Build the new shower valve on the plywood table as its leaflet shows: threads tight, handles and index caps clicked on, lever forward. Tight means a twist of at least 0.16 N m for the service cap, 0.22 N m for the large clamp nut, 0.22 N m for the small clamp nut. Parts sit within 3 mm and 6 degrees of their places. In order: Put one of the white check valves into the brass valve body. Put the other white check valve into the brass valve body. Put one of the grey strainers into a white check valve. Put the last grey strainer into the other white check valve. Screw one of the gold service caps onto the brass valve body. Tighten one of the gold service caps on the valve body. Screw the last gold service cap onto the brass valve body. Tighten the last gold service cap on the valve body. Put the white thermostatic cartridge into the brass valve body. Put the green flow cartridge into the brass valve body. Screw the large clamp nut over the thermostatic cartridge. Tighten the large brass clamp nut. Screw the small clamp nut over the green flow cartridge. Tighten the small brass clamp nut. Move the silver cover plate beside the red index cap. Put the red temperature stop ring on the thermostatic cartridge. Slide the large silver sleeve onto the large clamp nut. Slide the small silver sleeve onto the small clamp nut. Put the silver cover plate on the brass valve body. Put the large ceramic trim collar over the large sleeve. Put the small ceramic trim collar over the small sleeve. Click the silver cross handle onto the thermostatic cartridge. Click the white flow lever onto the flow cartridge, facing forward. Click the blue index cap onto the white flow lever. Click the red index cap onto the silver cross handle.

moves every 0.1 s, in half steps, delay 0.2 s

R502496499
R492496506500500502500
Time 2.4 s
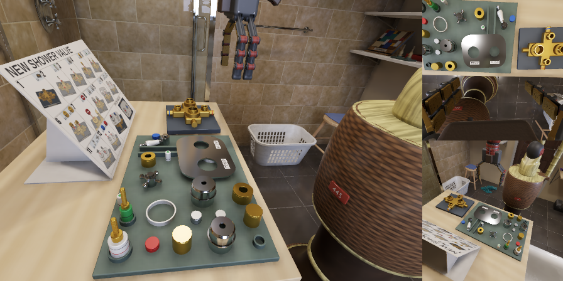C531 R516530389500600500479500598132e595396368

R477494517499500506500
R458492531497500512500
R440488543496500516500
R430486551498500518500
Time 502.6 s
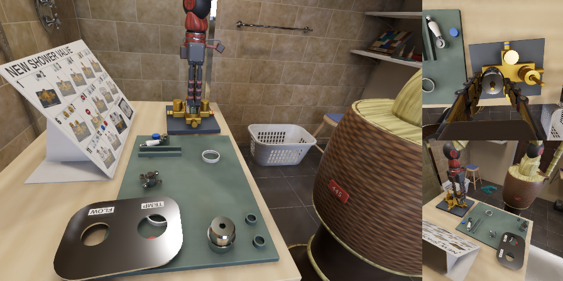C531 R490564432500600500485500599051e560425395

R502502499
hold
R502496499
hold
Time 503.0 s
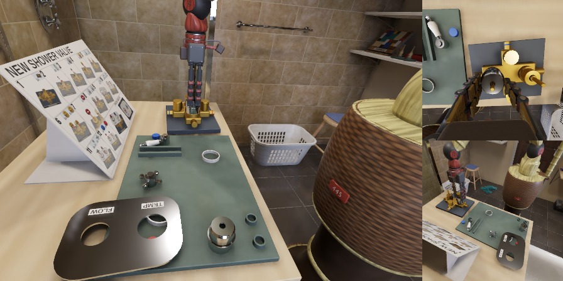C531 R490564432500600500485500599051e560426395

hold
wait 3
R502496499500500500515
R502496499500500500509
hold
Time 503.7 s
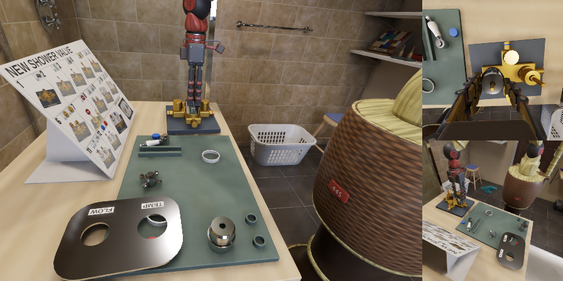C531 R490564432500600500485500599051e560426395

hold
hold
hold
hold
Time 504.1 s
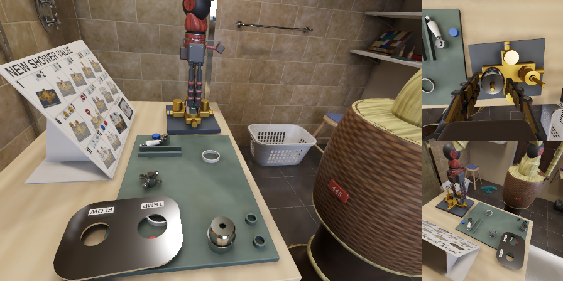C531 R490564432500600500485500599060e560426395

hold
R504476499
R505454497
R505434487
R509434471
R510456443500498500500
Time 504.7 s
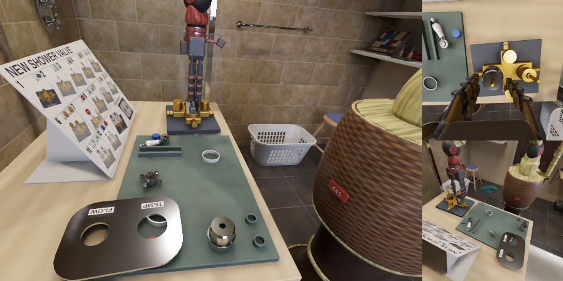C531 R490556431500600500485500599060e563421393

R512484418
R517502403
R518502399500498500500
R520502400
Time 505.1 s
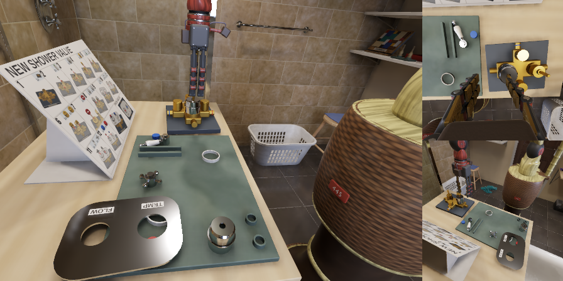C531 R492551418499600500484500599060e567416387

R520502400498498500503
R521504398498498500503
R521504398498498500503
R518502399498498500503
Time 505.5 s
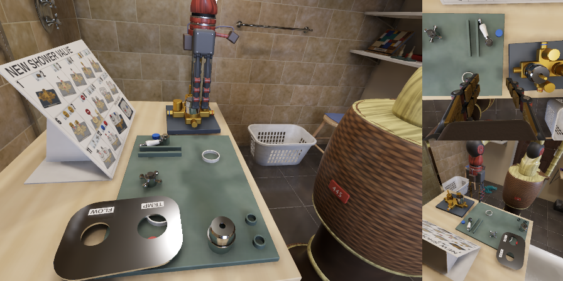C531 R496553394500600501482499598060e570411374

R520504400498498500503
R520504400498498500495
R518504401
R520504402
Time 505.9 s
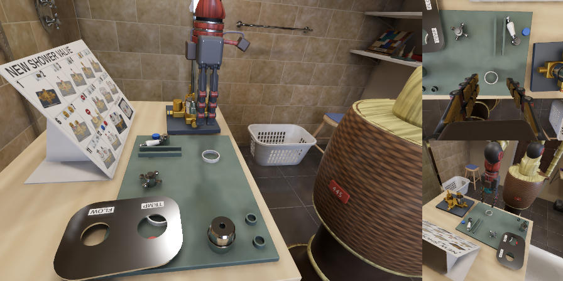C531 R500554375500600501481499598063e572410367

R520504402498498500504
R517504403
R517504403
R517504403498498500500
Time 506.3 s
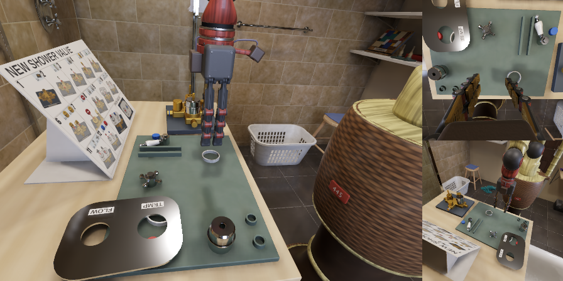C531 R503555354500600501480499598057e574408357

R517506403
R519510404
R519518406498498500500
R517532414
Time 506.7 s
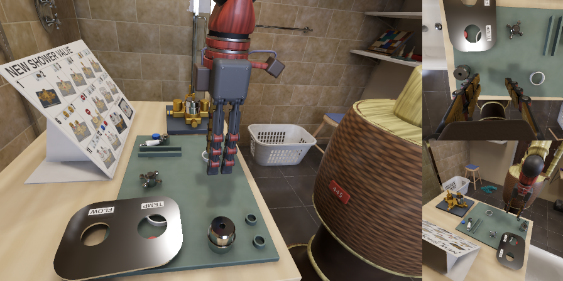C531 R508558330500600501479499598057e575409345

R516544424
R514544442
R509534461
R505516481
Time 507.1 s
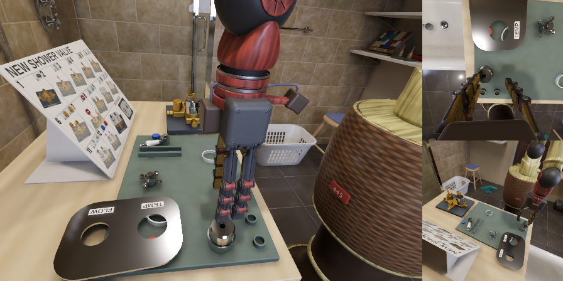C531 R511567313500600502478498598057e571414336

R503502497498500501500
hold
hold
hold
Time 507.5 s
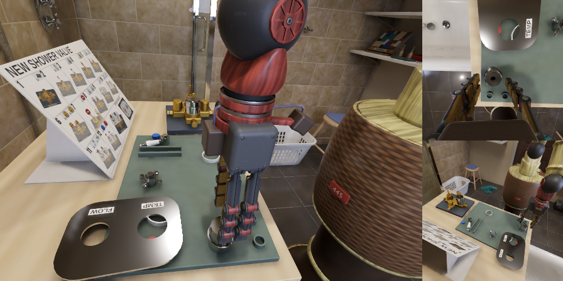C531 R512569310500600501478499598057e570416334

hold
hold
R501498504
R501498506
hold
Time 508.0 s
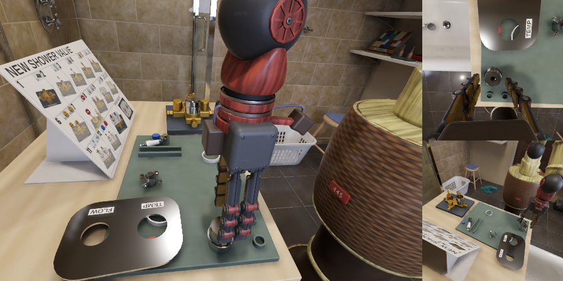C531 R511569310500600501478499598057e570416334

hold
hold
R500502502500500500503
R500510502500500500496
R500520502498502500500
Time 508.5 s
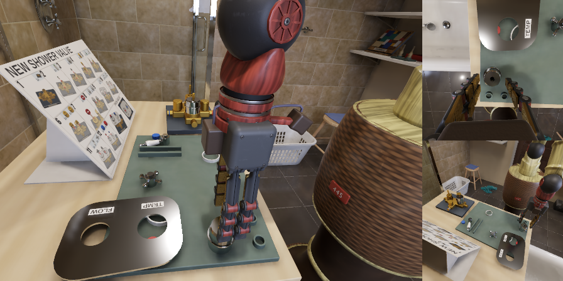C531 R511569311500600501478499598057e570416334

R500524502
R500522502500500500507
R500514502
R501506502
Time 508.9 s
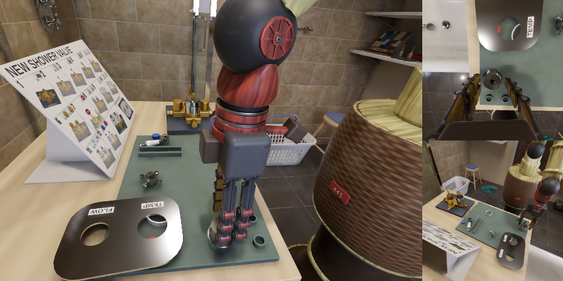C531 R511574311500600500479500598053e567419333

hold
hold
hold
hold
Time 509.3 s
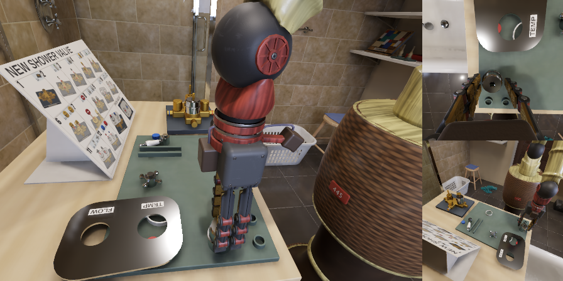C531 R511576311500600500479500598054e566420333

hold
hold
R501496502500500500483
hold
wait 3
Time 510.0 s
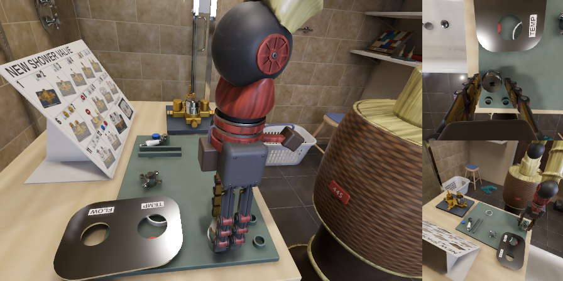C531 R511576311500600500479500598049e566420333

hold
hold
hold
hold
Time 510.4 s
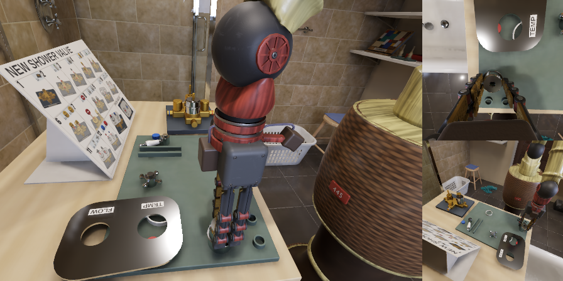C531 R511576311500600500479500598043e566420333

hold
R501476502
R501450504
R500424508
R502416519
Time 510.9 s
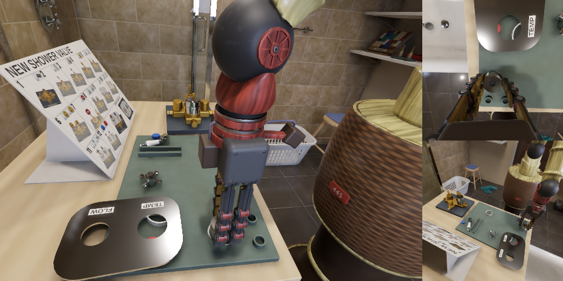C531 R511573311500600500479500598043e567419333

R494430544
R487452571500502500500
R484470591
R484476599500502500500
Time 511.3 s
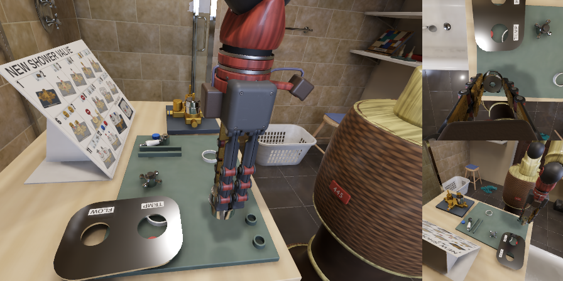C531 R509557320500600500479500598043e576409341

R485478603
R487478606502502500500
R487480604
R485480603502502500500
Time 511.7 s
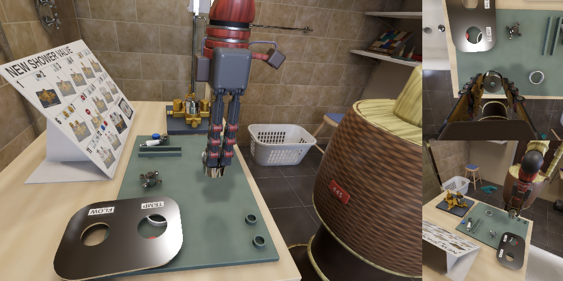C531 R506553341500600499480501598043e577407351

R483478603
R483478603
R481478602502502500500
R482480601
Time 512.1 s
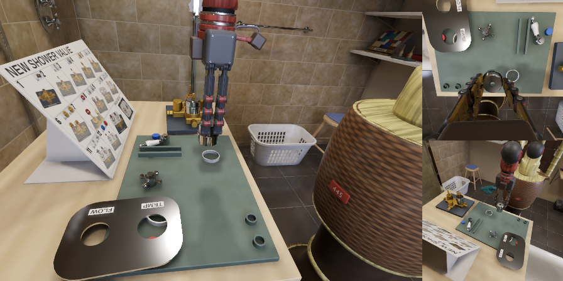C531 R502549363500600499481501598043e577406361

R484480601
R483480603502502500500
R483478603
R486478601502502499500
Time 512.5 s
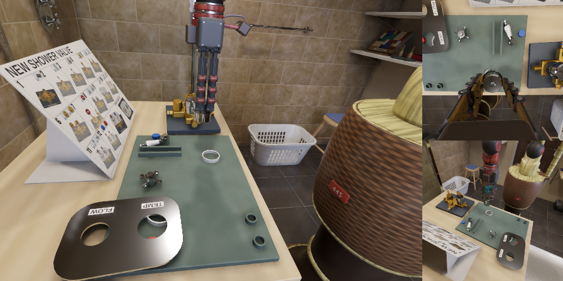C531 R498545385500600498483502598043e576407370

R484482599
R484486599502502500500
R486492601
R486494601
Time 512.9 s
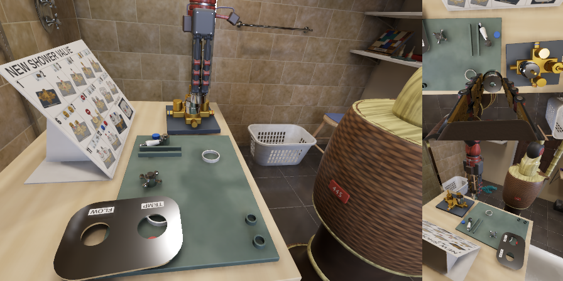C531 R494542407500600498484502599043e573409379

R484496601
R484496601
R484496601
R484498601
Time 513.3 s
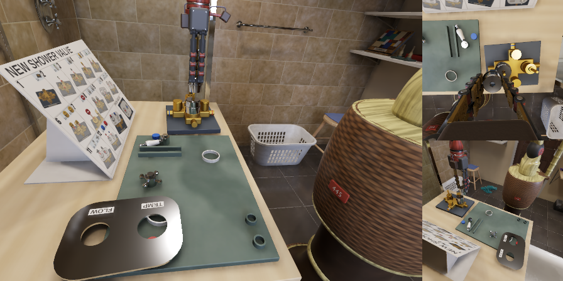C531 R491542426500600498484502599043e569413387

R486500601
R487500596
R489506569
R495512538
